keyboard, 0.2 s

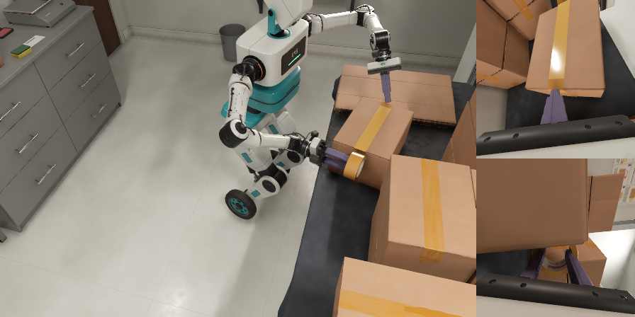R 372 1111 1026, 84 1 -54, -12 -97 -20, 49. L 582 1064 1357, 12 78 -62, -88 37 30, 0. Base. Camera 1248, -4 71 70, 100 6 0

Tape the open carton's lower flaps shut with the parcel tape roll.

R> z31 L> a2 f20 s5
